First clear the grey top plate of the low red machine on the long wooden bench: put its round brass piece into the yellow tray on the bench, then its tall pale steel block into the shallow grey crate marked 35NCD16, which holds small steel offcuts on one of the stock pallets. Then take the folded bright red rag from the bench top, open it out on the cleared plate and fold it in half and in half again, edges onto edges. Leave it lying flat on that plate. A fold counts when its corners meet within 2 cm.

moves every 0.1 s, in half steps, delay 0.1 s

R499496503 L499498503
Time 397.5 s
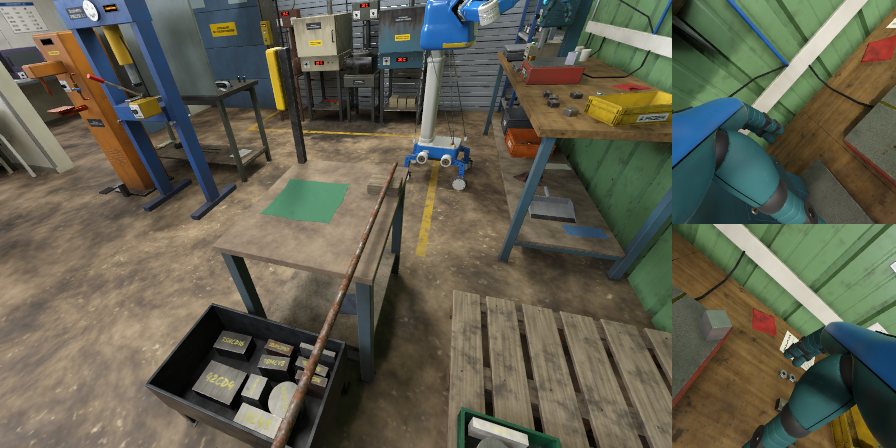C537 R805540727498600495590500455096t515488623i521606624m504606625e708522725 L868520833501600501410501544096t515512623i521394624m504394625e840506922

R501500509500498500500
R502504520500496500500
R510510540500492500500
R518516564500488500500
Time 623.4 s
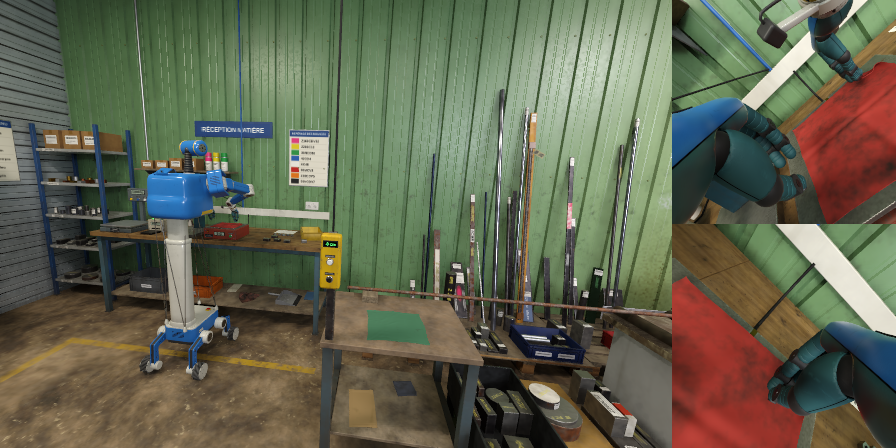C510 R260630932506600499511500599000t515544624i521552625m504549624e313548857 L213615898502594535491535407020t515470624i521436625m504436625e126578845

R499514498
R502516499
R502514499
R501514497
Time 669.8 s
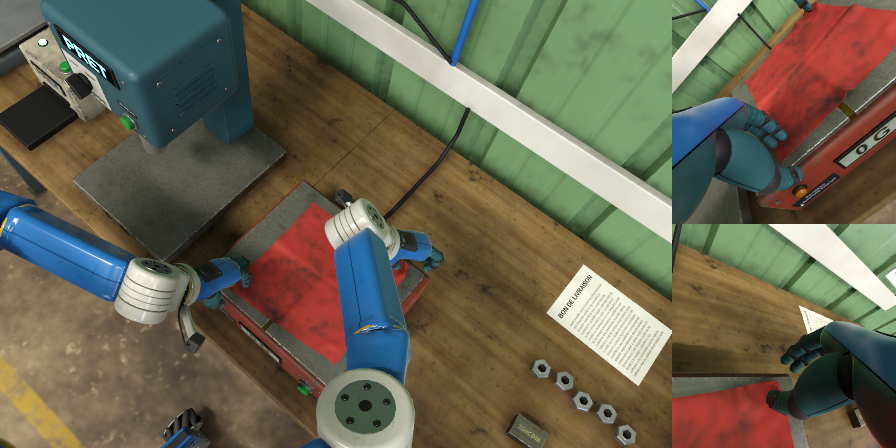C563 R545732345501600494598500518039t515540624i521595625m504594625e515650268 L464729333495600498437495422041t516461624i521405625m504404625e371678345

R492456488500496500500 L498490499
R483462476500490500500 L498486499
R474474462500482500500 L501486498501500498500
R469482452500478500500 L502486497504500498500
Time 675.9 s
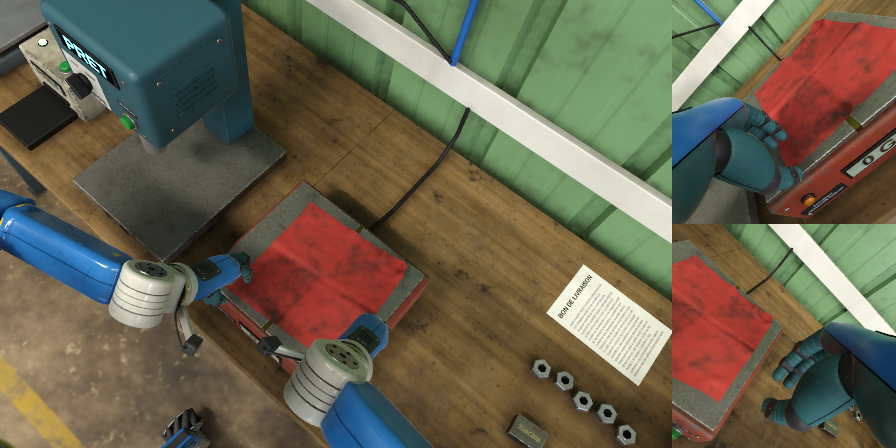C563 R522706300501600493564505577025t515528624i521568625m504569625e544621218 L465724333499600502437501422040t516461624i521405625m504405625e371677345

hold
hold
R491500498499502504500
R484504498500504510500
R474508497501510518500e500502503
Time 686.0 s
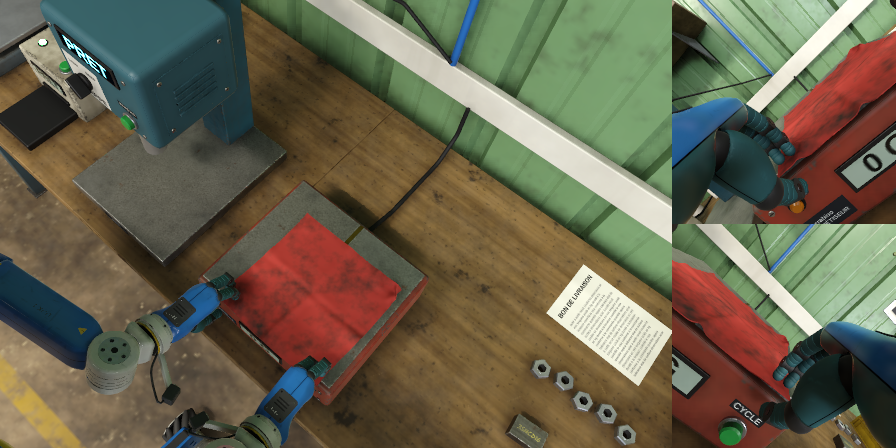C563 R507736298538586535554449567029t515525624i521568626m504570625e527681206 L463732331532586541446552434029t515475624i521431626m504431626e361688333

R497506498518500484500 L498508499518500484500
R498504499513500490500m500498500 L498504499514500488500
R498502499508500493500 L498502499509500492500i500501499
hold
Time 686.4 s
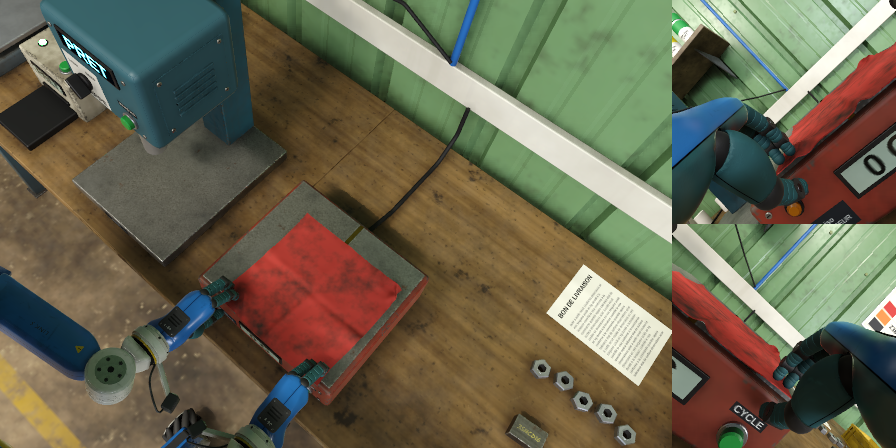C563 R507736298546577545549437560029t515525624i521568626m504569626e524685205 L463733331540577550452564440029t515475624i521431626m504431626e360691331

Lm500501500
Rm500498499
Lm500502500
Rt500505500i500494500m500493499 Lt500496500i500503500m500506499
R500498500m500494500 L500498500
R500496500t500505500 L500496500t500496500i500504500
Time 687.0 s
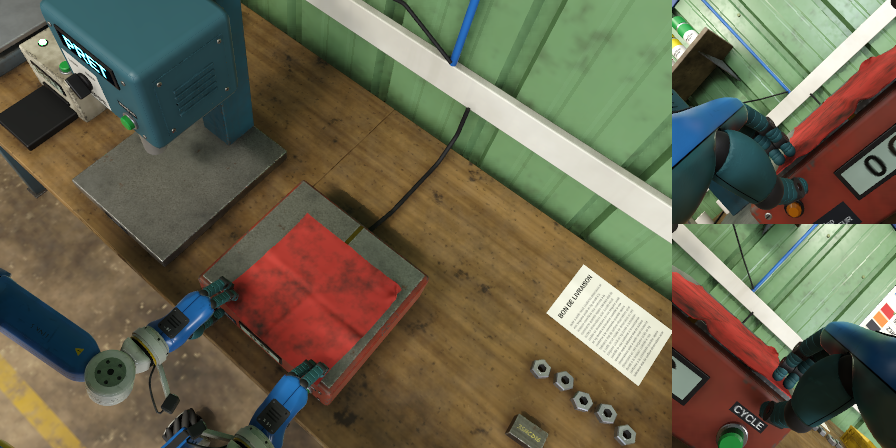C563 R507736298546576545548436560025t516527624i521566626m504568626e524686205 L463733331541576551453565441025t515473624i521433625m504432626e360691330

Rt500502499i500496499m500498499 L500496500t500499500i500501500m500501499
R498496499t500507498i500493498m500496498 L498496499t500497499i500502499m500502499
Rt500502499i500496499m500498499 L498496499t500498500i500502500m500503500
Rt500506498i500494498m500497499 Lt500496499i500502500m500501500
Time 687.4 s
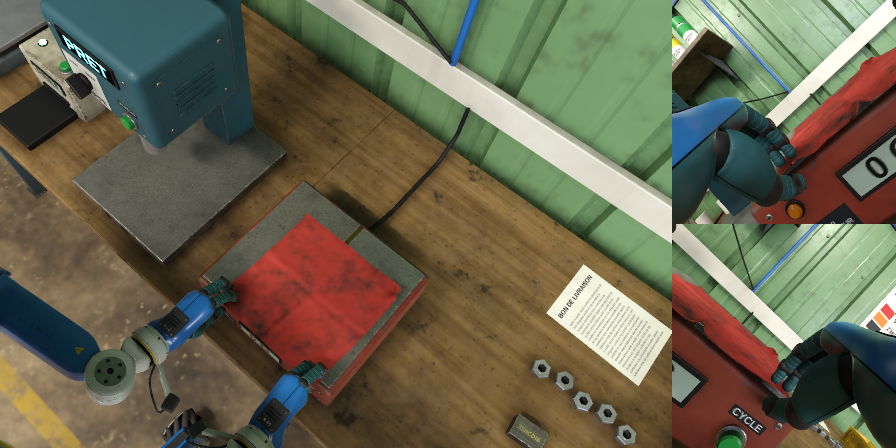C563 R507735298546576545548436560014t516533623i521562625m504564625e524685205 L463733331541576551453565441019t515469624i521436625m504435625e360691330

Rt501509497i500492497m500496499 Lt501491498i500505499m500503499
Rt501510497i500491497m500496499 Lt500500501i500501500m500502500
R501500498t500506498i499493498 Lt500499500i500501500m500501500
Rt500501500i499496499 Lt499505501i500497501m500499501
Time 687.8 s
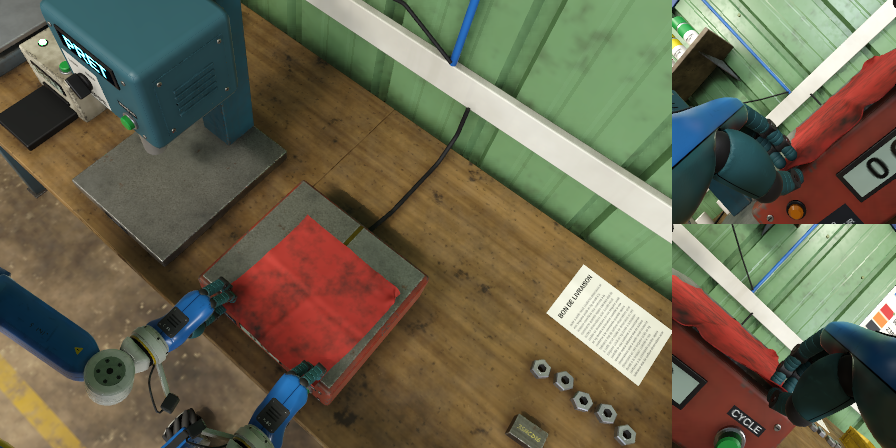C563 R507735298546576545548436560002t516541621i521557624m504560624e524685205 L463733331541576551453565441013t516465624i521438625m504437625e360691330

R501502498t499495502i500499500m500501501 Li500499501m500501501
L502500501
Lm500502500
Rt500498501i500499500
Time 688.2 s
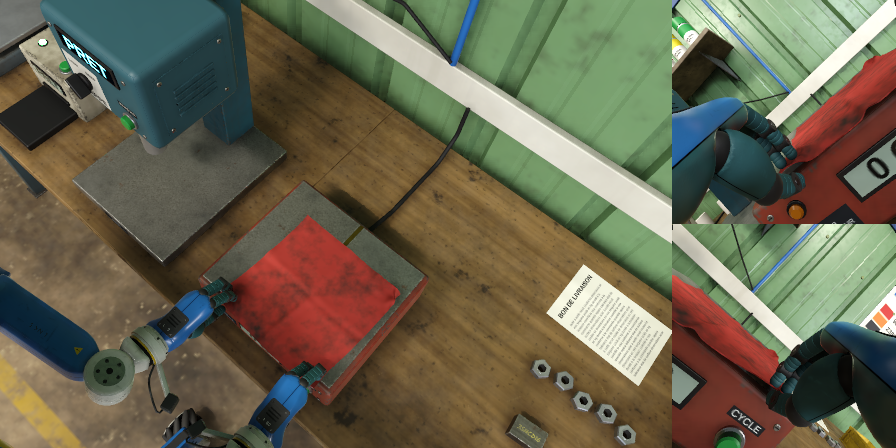C563 R507735298546576545548436560006t516538622i521557624m504561624e524685204 L463732331541576551453565441017t515469624i521437626m504436626e360691330

Rt500497501i500500501 Lm500502499
Rt500497501
Lm500502499
Rt500498501
Ri500499500
R502500501498500503500t500503499i500497499m500499500 L500500500498500503500t500496501i500505500m500506500
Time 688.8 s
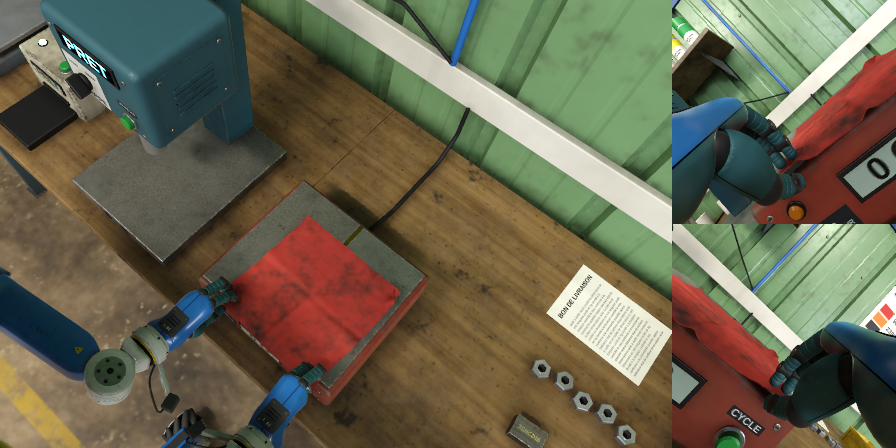C563 R507735298546576545548436560011t515534624i521559625m504561625e524685204 L463733331541576551453565441017t515469624i521437626m504437625e360691330

R503498502492500507500t500505499i500496499m500498500e509488507 L502498501491500508500m500505500
R505496504487500510500 L503496502486500512500t500498500i500503499m500501499
R505496504486500512500t500504499i500496499 L503498502484500513500t500495498i500506498m500504498
R505496504484500513500t500504499i499495499m500498500 L503496502484500513500t500498499i500502499m500504499
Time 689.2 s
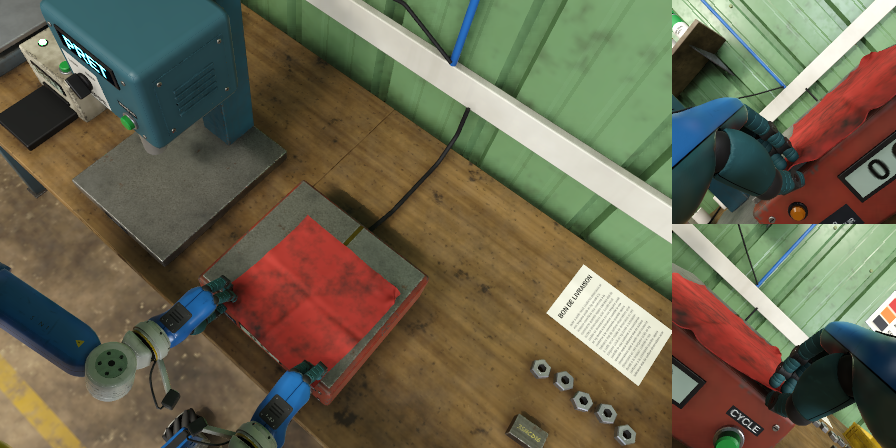C563 R507734298542581541551441563005t515538623i521557625m504559625e525683205 L464732331537581546450559437012t515466625i521440626m504438625e361690331

R503496502484500513500t501505499 L503496502486500512500m500501500
R502496501487500510500t501505498i499495498m500498499 L503498502488500508500t501494499i499504499m500501500
Rt501505498i500494498m500497499 L502498501493500505500t501493498m500501499
Rt501506498i500493497m500497499 Lt501493498i500505499
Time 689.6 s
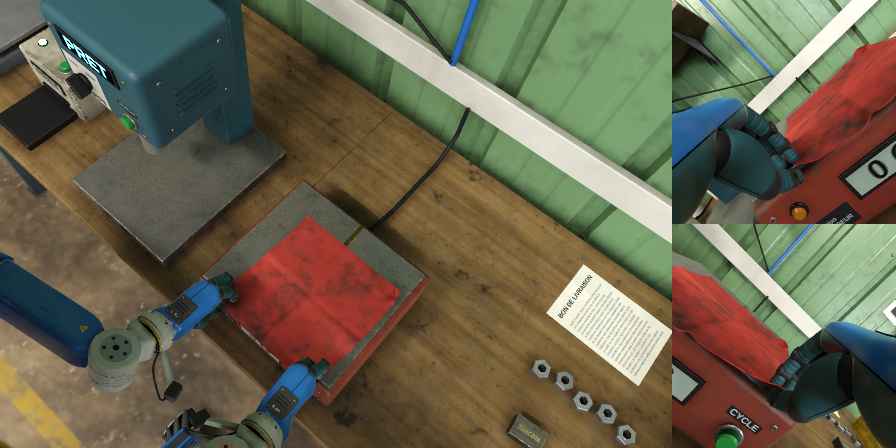C563 R507734298536587533555451568000t516542622i520555625m504558624e527681206 L464731332531587539446550432005t515462624i521443625m504440625e361688334

Rt500505499i500494498 Lt500496499i500503499
R500500500t500504499
Rt500503499i500495498
Rt500501500i500496499m500500501
hold
R502498501499500502500t500504499i499495498m500499500 L500500503499500502500m500501500
R503496502498500503500t501505498i499494498m500498500 L500498503498500503500e508492509
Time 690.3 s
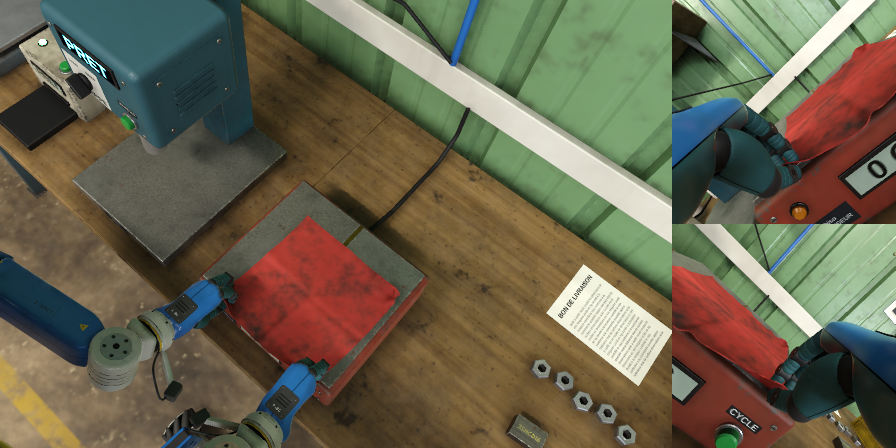C563 R507734298536587533555451568000t516541623i521554625m504556624e528681206 L464731332531587539446549432002t516459623i521444624m504441624e361688334

R505496504498500503500 L502496504496500505500
R503496502496500502500 L503496502496500505500
R502494501495500503500t501506498 L502494501495500503500t500497499i500503499
R500494500 L503492500496500502500t500496499i500504499m500501500
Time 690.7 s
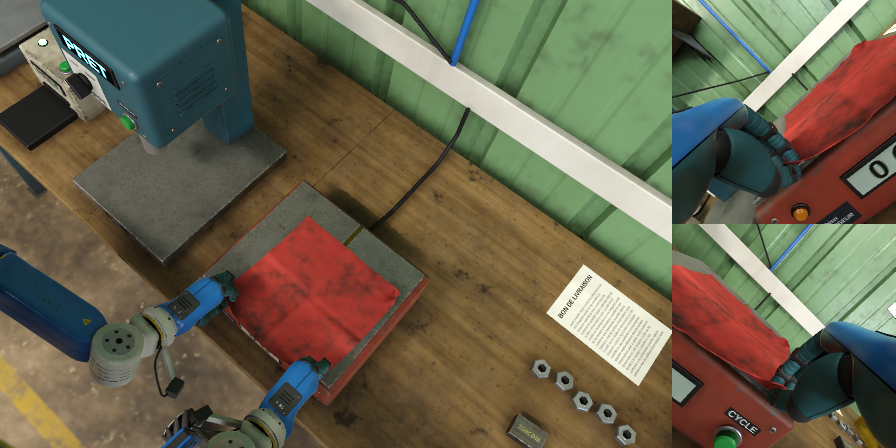C563 R508734299534588531556454569000t515541622i521553625m504554624e528680206 L465731333528589537444546431001t516459623i521444624m504442624e363687335

R500492500498500503500 L502492501498500503500t501495498
R500494500498500503500i500494498 L502492501498500503500t501494498i500505499m500502500
hold
R500496500499500502500 Lt501494498
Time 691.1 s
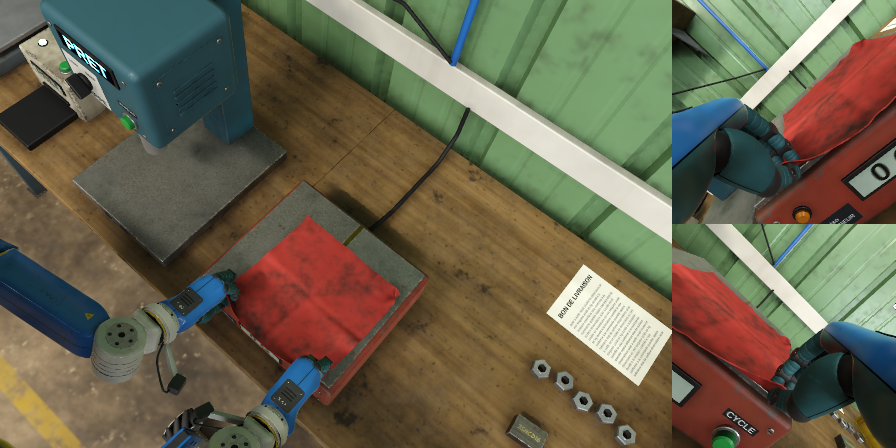C563 R508733299532590529557457570000t515542622i521554625m504554624e529679207 L465730333526590535444543430000t516458623i521445625m504443624e363686336

Lt501493498i499506498
Lm500501500
hold
hold
R498498499
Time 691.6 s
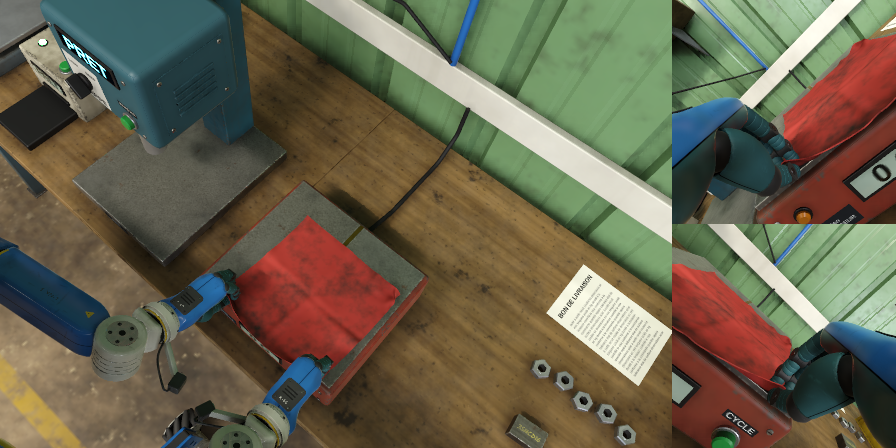C563 R508733299532591528557458570000t516542622i521553625m504554624e529678207 L465730333526590534443543430000t515458623i521445625m504445624e363686336

Lt501493498
L497496498
Li500507498m500501500
hold
Lt501493497i499508497
Lt501492497m500501499
R500496500 L501496498499500502500
R502492501499500502500 L502494501
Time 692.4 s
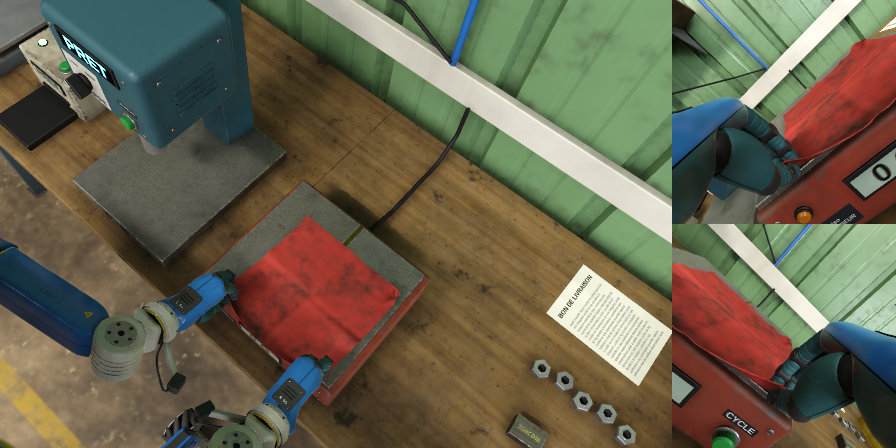C563 R508733299532591528557458570000t516542622i521553625m504554624e529678207 L465730333526590534443543430000t515458623i521445625m504446624e363686336

R505484507495500503500 L506486505495500503500
R508476509492500507500e514478514 L508478509492500507500
R510472513491500508500 L513470513491500508500
R514472514491500508500 L513470516491500508500
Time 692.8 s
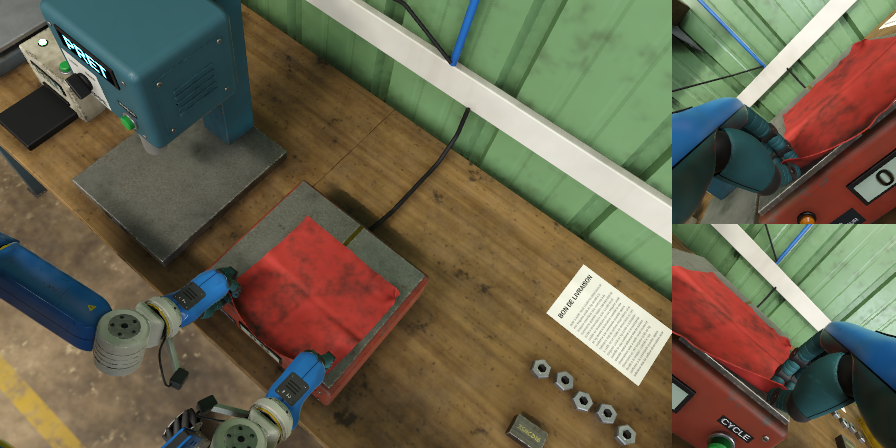C563 R509731301529592526558461572000t516542622i521553625m504554624e531676208 L466728334524592531442539428000t515458623i521445625m504446623e364685338

R513472516490500510500 L512472514490500510500
R513472513490500510500 L512472514490500510500
R513472513490500510500 L512470514489500507500
R514472514489500507500 L512472514489500507500
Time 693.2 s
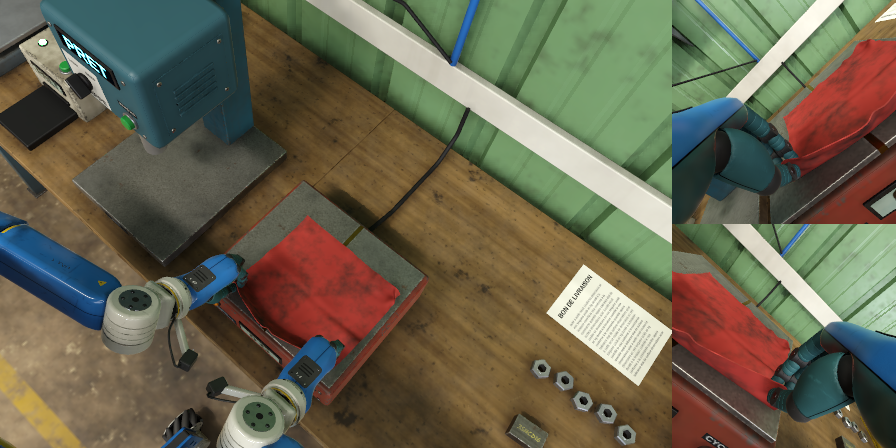C563 R511726303523595519560470574000t516542622i521553625m504554624e534671211 L469723337518595525440530426000t515458623i521445625m504446623e368681342

R513474516489500507500 L513472516491500508500e522476520
R513474516491500508500 L515472517491500508500
R515474517491500508500 L515474517491500508500
R515474517491500508500e512472520 L515476517491500508500
